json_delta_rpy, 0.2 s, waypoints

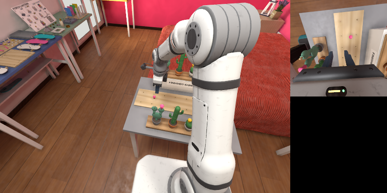R 527 173 193, -1 -1 -100, 100 -5 -1, 37. Base. Camera -1 162 752, 63 10 -77, 16 -99 0

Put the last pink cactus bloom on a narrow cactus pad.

{"arm": {"position": {"x": 35.6, "y": 6.7, "z": -33.7}, "rotation": {"roll": 0.1, "pitch": -0.4, "yaw": 0.0}}, "base": {"forward": 0.1, "left": 0.0, "turn_left": 0.0}}
